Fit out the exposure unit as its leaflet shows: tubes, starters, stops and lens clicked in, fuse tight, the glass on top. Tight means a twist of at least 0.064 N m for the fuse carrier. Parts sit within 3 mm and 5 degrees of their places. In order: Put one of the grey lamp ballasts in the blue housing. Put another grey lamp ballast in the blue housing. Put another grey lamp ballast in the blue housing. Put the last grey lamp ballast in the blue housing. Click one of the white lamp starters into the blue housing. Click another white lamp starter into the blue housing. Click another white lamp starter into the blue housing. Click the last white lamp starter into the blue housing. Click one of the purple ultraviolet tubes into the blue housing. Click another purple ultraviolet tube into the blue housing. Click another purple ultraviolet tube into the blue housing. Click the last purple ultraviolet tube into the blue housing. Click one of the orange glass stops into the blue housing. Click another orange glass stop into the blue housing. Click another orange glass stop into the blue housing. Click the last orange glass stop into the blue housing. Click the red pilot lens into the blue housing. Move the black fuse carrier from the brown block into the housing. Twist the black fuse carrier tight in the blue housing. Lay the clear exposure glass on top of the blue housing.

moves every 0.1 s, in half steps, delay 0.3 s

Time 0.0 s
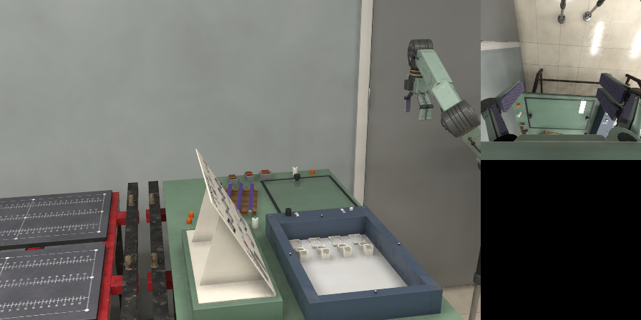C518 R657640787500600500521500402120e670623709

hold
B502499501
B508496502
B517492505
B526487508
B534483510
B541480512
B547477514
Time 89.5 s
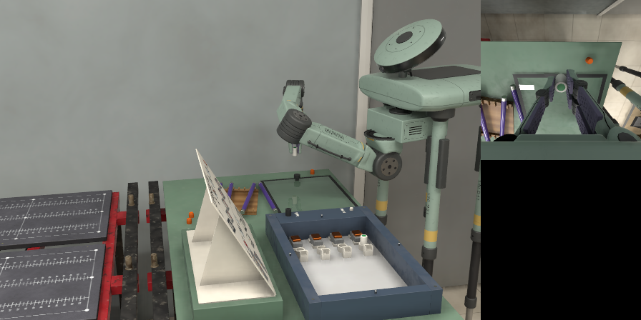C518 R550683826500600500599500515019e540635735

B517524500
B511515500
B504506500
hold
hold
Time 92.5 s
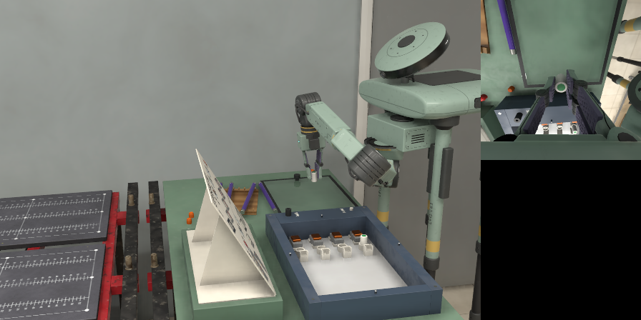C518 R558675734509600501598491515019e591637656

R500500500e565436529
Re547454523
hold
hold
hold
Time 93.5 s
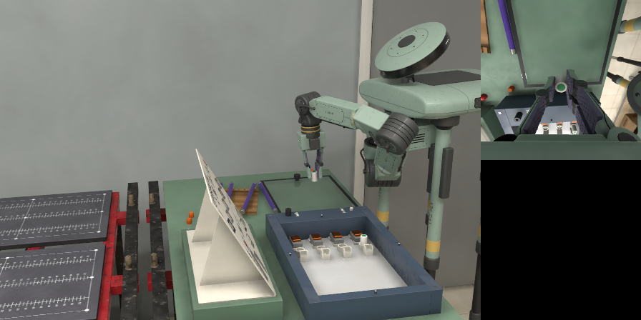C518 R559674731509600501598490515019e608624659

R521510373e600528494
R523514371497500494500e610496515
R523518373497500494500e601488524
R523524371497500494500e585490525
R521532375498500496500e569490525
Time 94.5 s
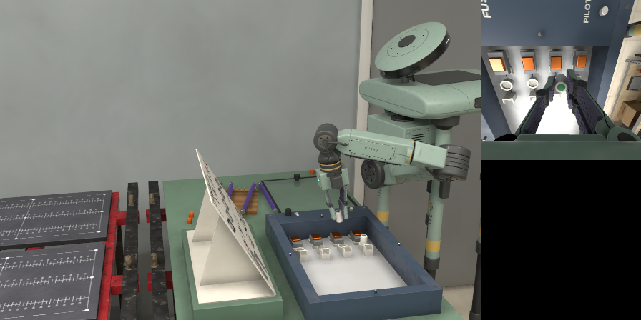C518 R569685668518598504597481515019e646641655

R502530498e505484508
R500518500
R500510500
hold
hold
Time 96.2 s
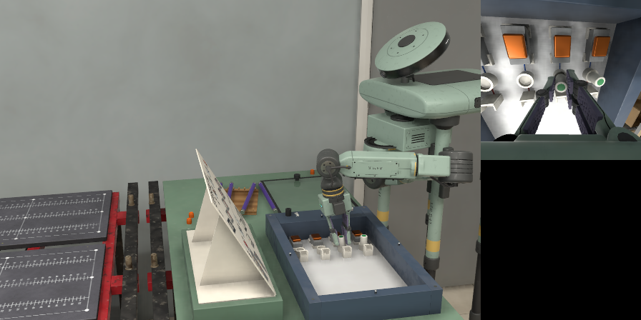C518 R570701661518598503597482515019e649644655

R504504500498500518500
R504508500
R502510500
R500508500
hold
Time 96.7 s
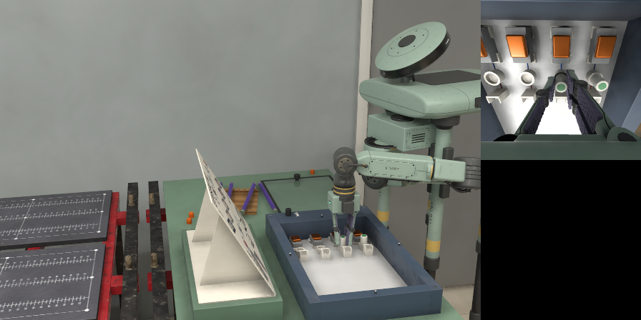C518 R571701661500600500599500515019e661650659

hold
R500504498
R500502498
hold
hold
R500502498500500502517
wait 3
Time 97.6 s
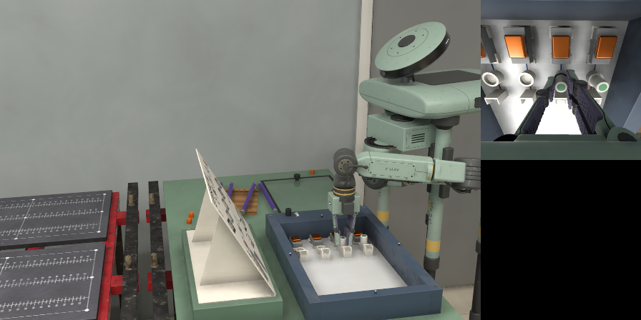C518 R571702662501600500599499515019e661651659

hold
hold
R500486500
R500460502
R482444504
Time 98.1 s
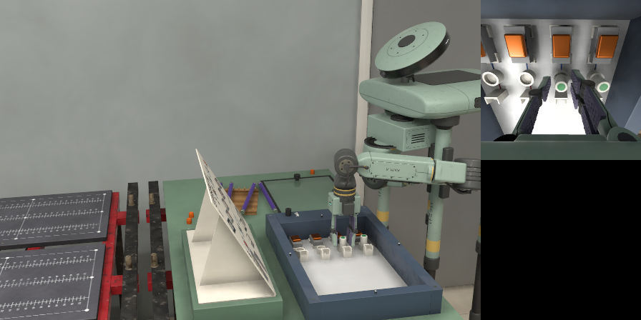C518 R571702661500600500599500515036e661651659

R453444509
R419456516500500498500
R396466525
R383476534e379456478
R378484543e371478479
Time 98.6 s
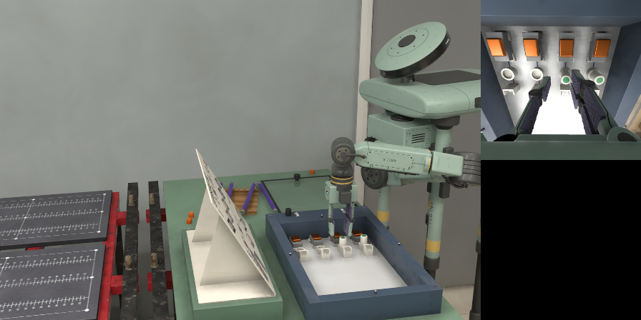C518 R567692662500600500599500515036e656646658

R378490549e367504477
R379496555e368504487
R382498562
R388500568
R389500576e373508521
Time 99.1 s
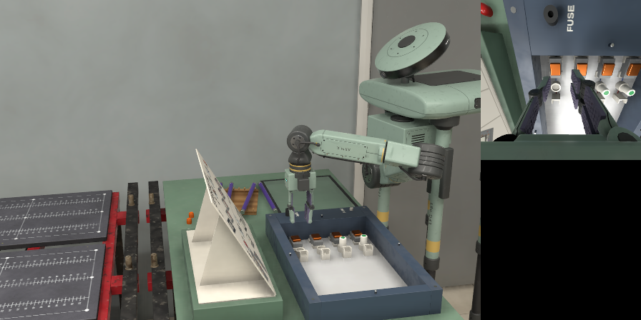C518 R537686672501600500599499515036e623638651

R396504579e378522525
R398508587e383518534
R405514590
R416520587
R433528575
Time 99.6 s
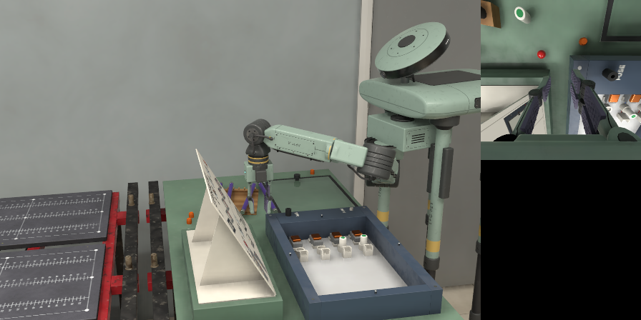C518 R507685690501600500599499515036e588639656

R453534555
R477538531
R491536511
R498528502
R498518500
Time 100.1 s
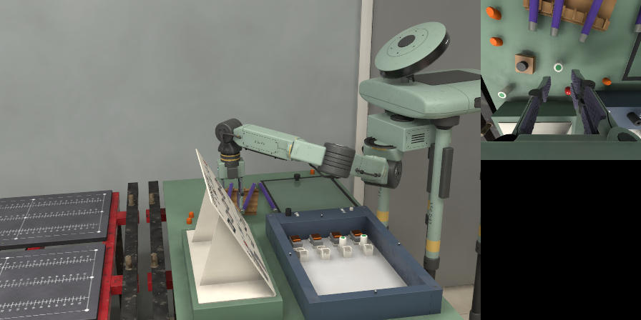C518 R487691711501600500599499515036e565641668

hold
hold
hold
hold
hold
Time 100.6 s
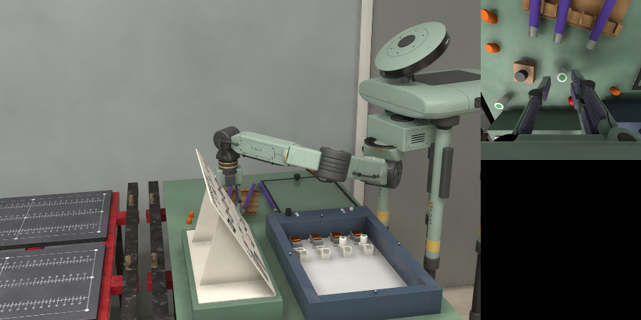C518 R486697713501600500599499515036e563644668

R502514502
R504526504
R504534502
R502532502
R500524500
R500516500500500500464
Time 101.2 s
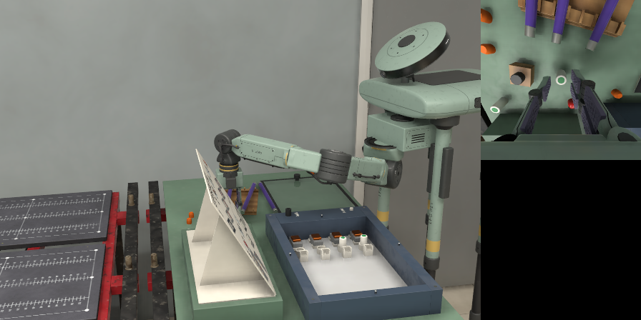C518 R486702713500600500599500515036e563646667

R500508500
R500504500
hold
R500498500
R500492500
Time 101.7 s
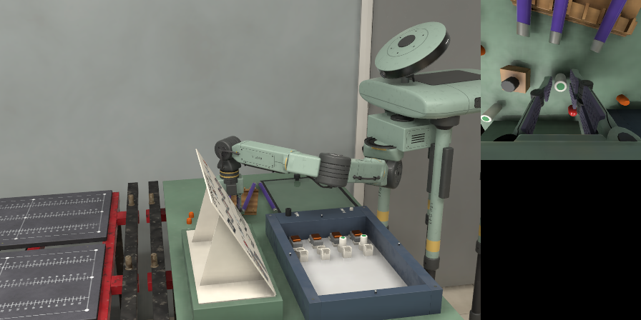C518 R486706713500600500599500515028e563648666

R500480500
R500462500
R500448500
R500452502
R500462502
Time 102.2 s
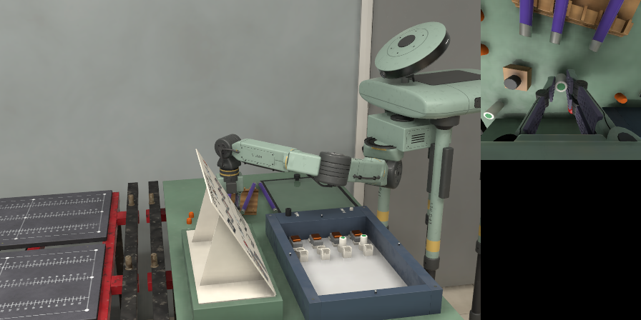C518 R486701713500600500599500515019e563646667

R500480500
hold
hold
hold
hold
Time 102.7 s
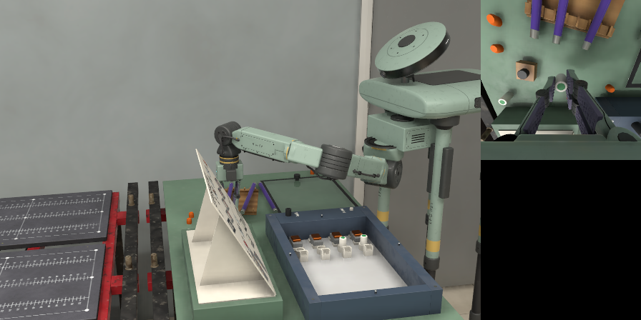C518 R486693714500600500599500515019e564642668

R509478491500500502500
R522456478
R545450451500500504500
R565460429499500506500
R580472413499500508500
R585482407499500506500
R589492404499500506500
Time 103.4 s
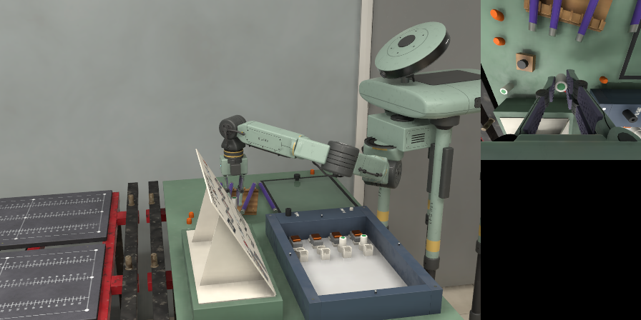C518 R493685706497600500599503515019e576638662

R587500407499500508500
R589504404499500508500
R589506404499500508500
R589514404499500506500
R585524409499500506500
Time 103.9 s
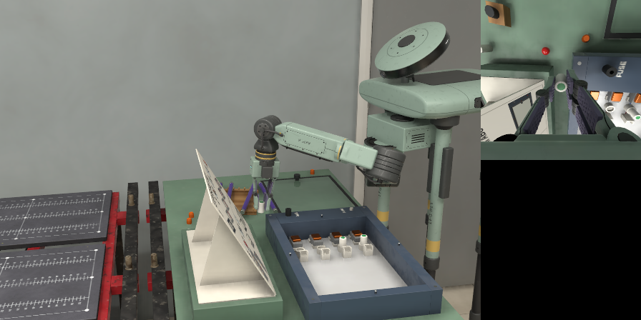C518 R513682684490599499598511515019e601640651

R569538425499500506500
R552548442498500504500
R531550465
R512544485
R504534498
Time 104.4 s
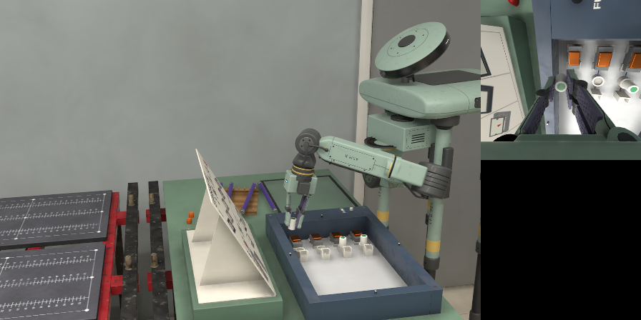C518 R537688659482598498597519515019e635654648

R500522502
hold
R500502500
hold
hold
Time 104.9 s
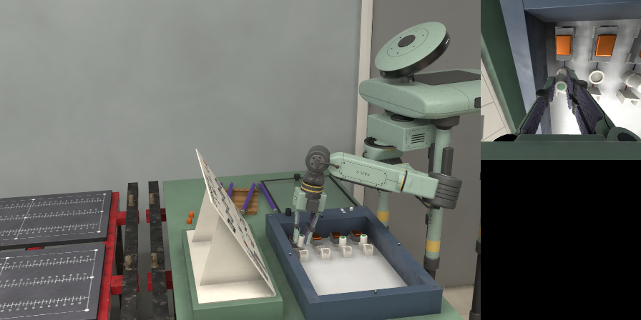C518 R539697656482598497597519515019e638659648

hold
R500508500
R500516502
R500516502
R502510502
R506506501
R506504499
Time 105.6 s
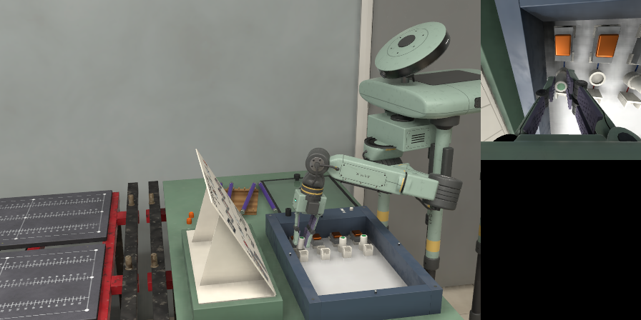C518 R539699656482598497597519515019e638660647

R502502500501500492500
R498502500502500482500
R496502500503500474500
R496502498503500474500
R496504498502500482500
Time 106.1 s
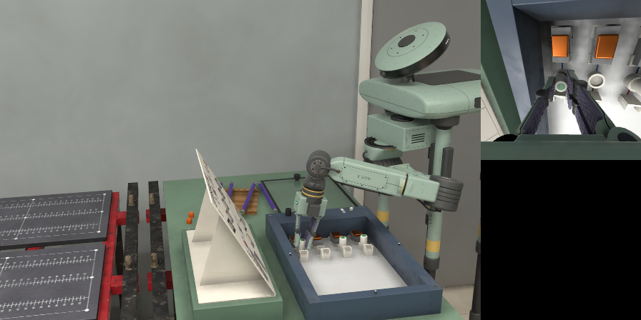C518 R540700657483598498597517515019e638660647

R498508498
R498508500
R500508500
hold
R500506500
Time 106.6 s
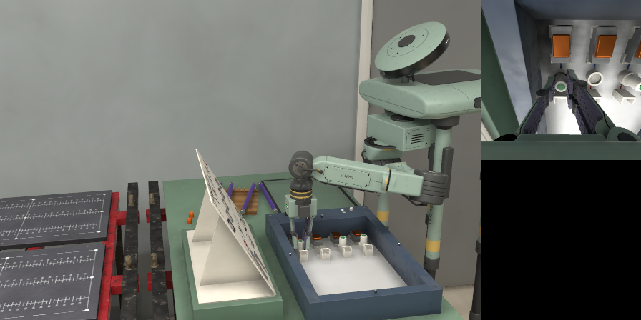C518 R539701656500600500599500515019e628655646

R500504500
R500502500
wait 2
R500502500500500500517
hold
R500500500
hold
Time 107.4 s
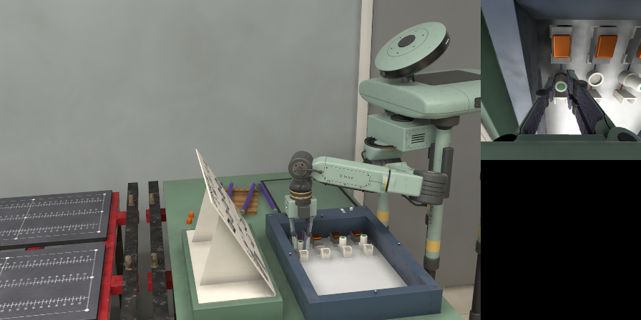C518 R539702656500600500599500515019e627655646

hold
hold
R500486500
R500458502500498500500
R492440519500490500500
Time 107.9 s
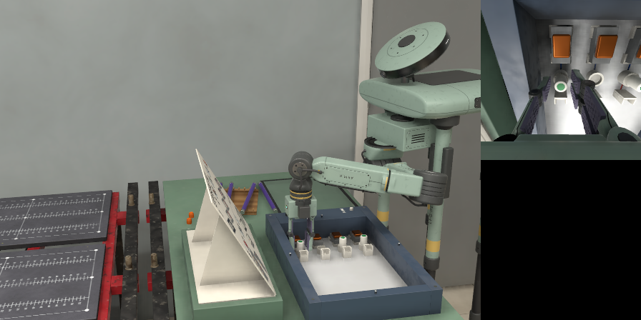C518 R539702656500600500599500515036e627655646

R476434543500480502500
R457444569500470502500
R439454589498460502500
R420466599498450504500
R411478594498444504500e402454526
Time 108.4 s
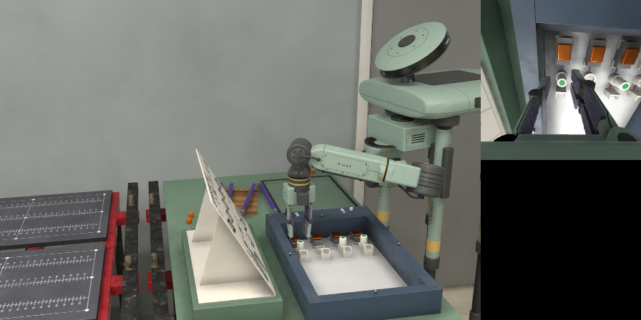C518 R537691661499600500597501523036e624649648

R400486585498438504500e386476528
R391490574496436504500e374502527
R382496560496434504500e371504537
R376500545496432504500e379492553
R372504527494434505500
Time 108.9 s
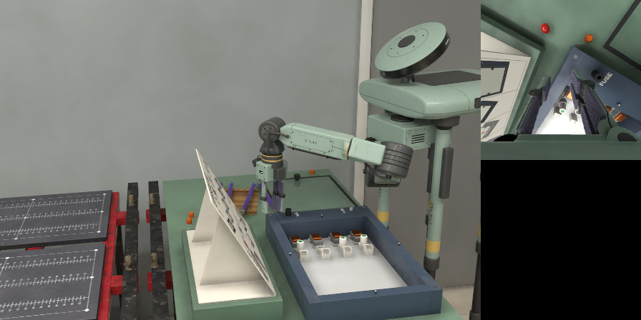C518 R516682684497600497577504564036e600636654

R366508512494436505500
R367514496494440505500
R372520483494446505500
R381530476494454503500
R401540474494464503500
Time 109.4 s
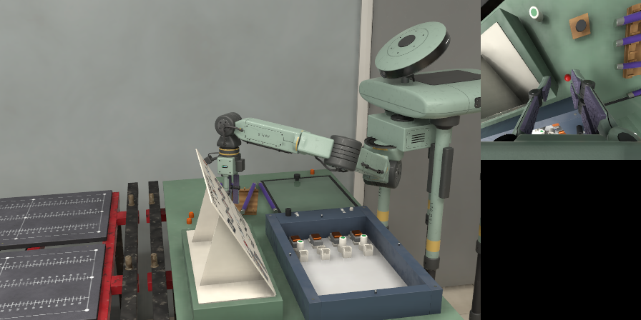C518 R483682695499600492527508596036e567636669

R427548477494474503500
R458550484496484502500
R485542491
R495530492498498502500
R500518496
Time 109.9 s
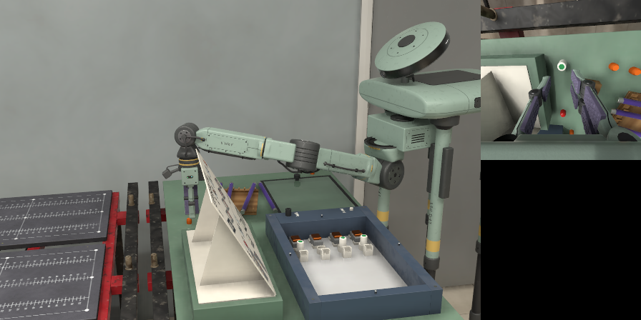C518 R454691691502599489487511598036e541647693

R500510498
hold
hold
hold
hold
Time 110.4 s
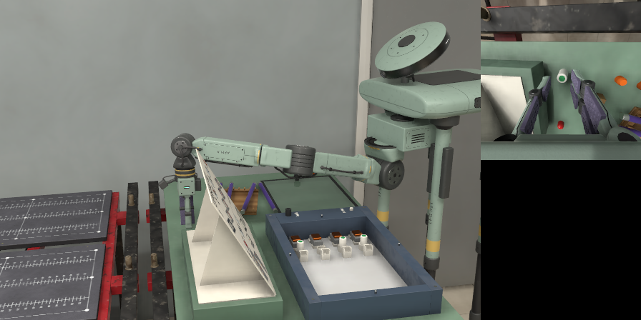C518 R453697690502599488485512598036e541648692

R500512500
R500526500
R500536500
R500532500
R500524500
R500516500500500500464
hold
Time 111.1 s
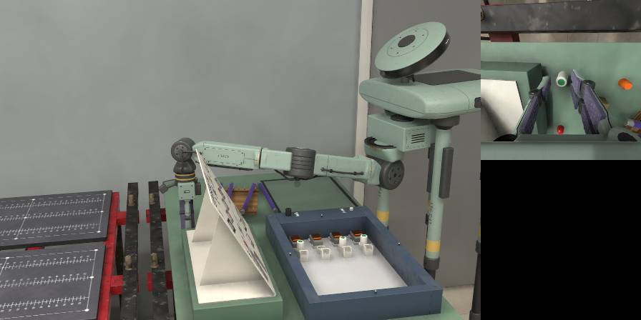C518 R453702690502599488485512598036e541651690

R502502500
hold
hold
R500492500
R500482500
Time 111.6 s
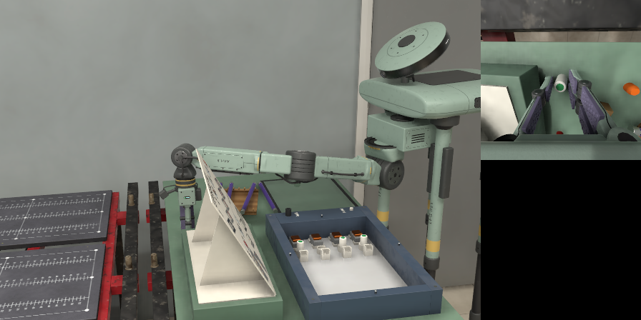C518 R453705690502599488485512598024e541652689

R500462502
R500448502
R500450500
R500462500
R498482500
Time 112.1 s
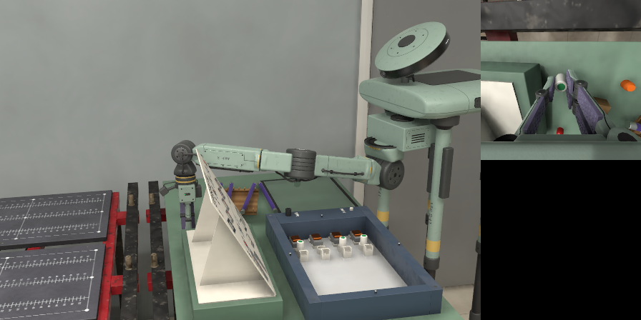C518 R453701690502599488485512598019e541650690

R498494500
hold
hold
hold
R513476505500504500500
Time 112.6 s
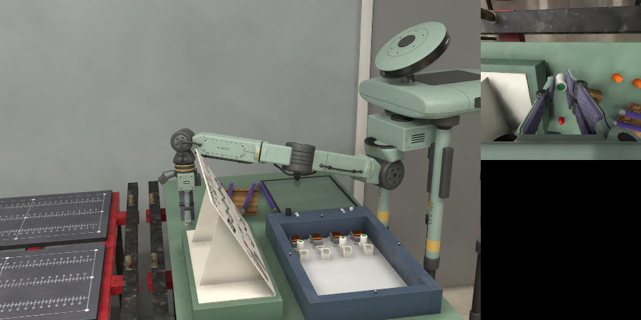C518 R453693690502599488485512598019e541647693

R529454509500512500500
R560442518500522500500
R591452523500530498500
R613464525500536498500
R625472523500544498500e600474415
R628482513500548498500e596500418
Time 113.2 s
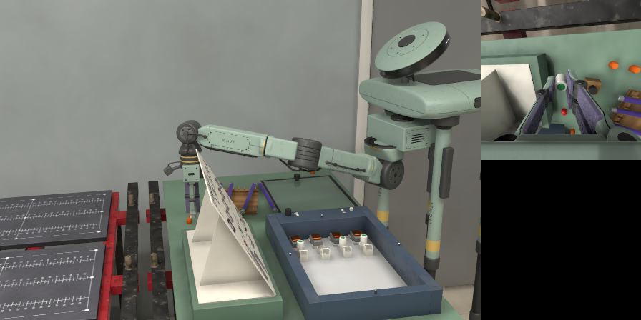C518 R461684693500599487496513599019e552638682

R627488503500550496500e599506426
R626492491500554496500e604508433
R625496483500556498500
R624502469500556498500
R622504457500556498500e630528450
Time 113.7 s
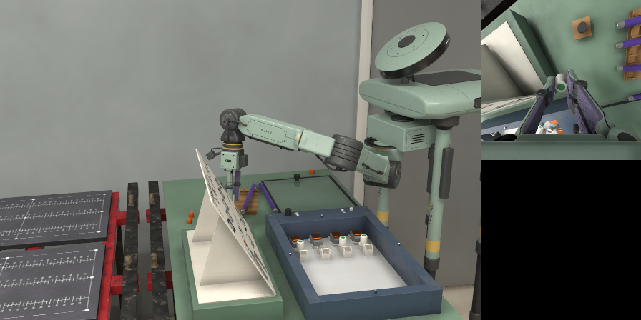C518 R491679696494599486532515593019e574635665

R619506446498556498500e634538458
R616508438498556498500e633554466
R609512430500554498500e637552480
R599518424500550498500e643534499
R592524418500546500500e638530514
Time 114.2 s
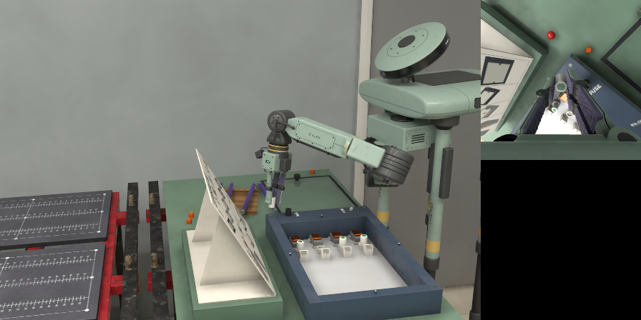C518 R526679686486598489577518561019e614645649

R584534417500540500500e627536521
R567544429500532500500e594546518
R549550445498524500500
R527550467498514500500
R511544487500506498500
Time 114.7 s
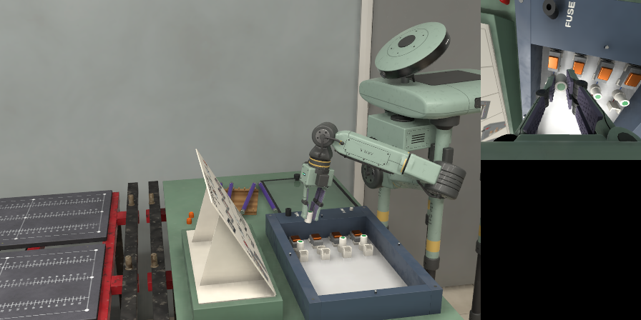C518 R551685665482598495595519524019e648655651

R504532498500502498500
R502520498
hold
R500502500
hold
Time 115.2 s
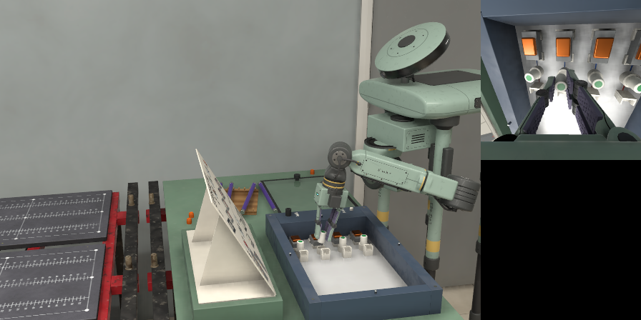C518 R556696660482598497597518515019e653663652

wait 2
R498508498
R498516498
R500518500
R502512502
R506506499
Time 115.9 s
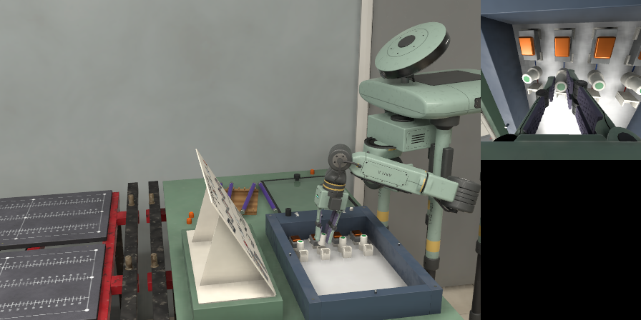C518 R556697659482598497597519515019e653664652

R506504497500500498500
R502502500501500490500
R498502502504500481500
R496502500503500474500e455442491
R496502498503500474500e455428497
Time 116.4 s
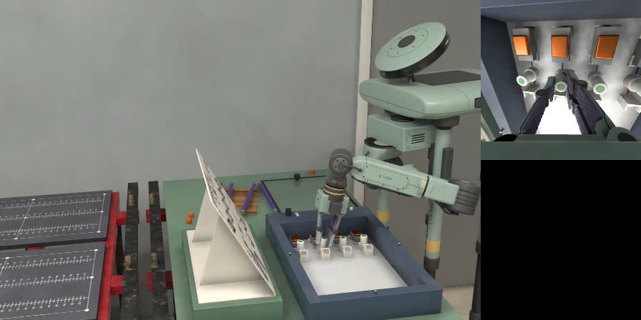C518 R556700659482598497597518515019e654666652

R496504498502500482500
R498506498
R498508500
R500508500
hold
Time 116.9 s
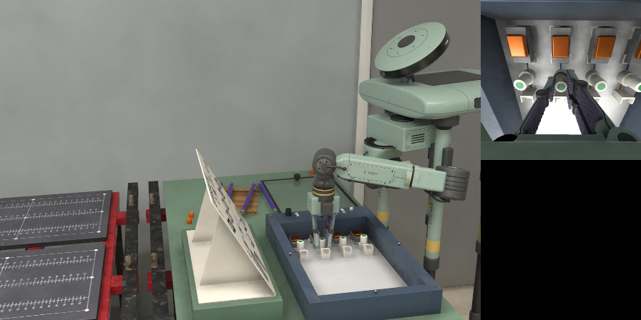C518 R555701659500600500599500515019e644654650

hold
R500504498
R500502498
hold
hold
R500502500500500500517
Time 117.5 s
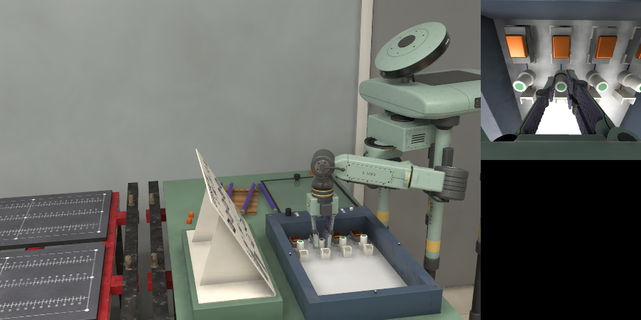C518 R555701659501600500599500515019e644654650

hold
hold
hold
hold
hold
R500484500
